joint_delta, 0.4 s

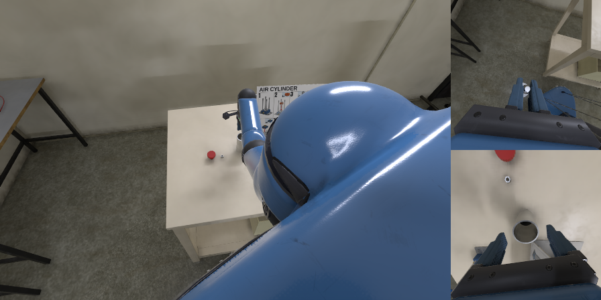R joints 46 40 52 0 -91 75, 480 -632 112, 0 0 -100, 85 -52 0, 82. L joints 37 -7 122 34 -100 118, 421 317 173, 47 -33 -82, -58 -81 0, 15. Torso joints 843. Base. Head -48 52. Camera 81 -55 877, 41 -46 -79, -74 -67 0

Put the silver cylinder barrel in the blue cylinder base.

R498513407500580497500 L501500501501499500485 B500500500 E500500
